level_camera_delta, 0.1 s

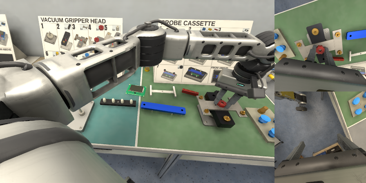R 482 222 -50, 0 100 0, 39 0 92, 110. L 310 341 274, -1 100 0, -85 0 53, 27. Base. Head 36 46. Camera 428, 0 72 70, 100 0 0

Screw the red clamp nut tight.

R500500500 L501500502500554500473 E499500
